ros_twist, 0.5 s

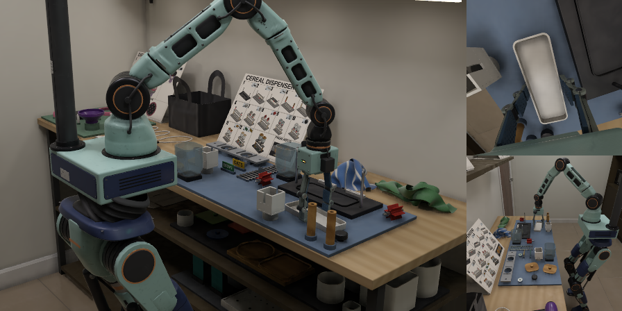R 437 -272 34, 0 0 -100, 99 -14 0, 67. Base. Camera -706 -1271 669, 62 73 -30, 76 -64 1

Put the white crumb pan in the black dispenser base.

twist: {linear: {x: 0.005, y: 0.003, z: 0.032}, angular: {x: 0.00, y: 0.00, z: 0.00}}
gripper: {position: 0.055}
cmd_vel: {linear: {x: 0.000, y: 0.000}, angular: {z: 0.000}}
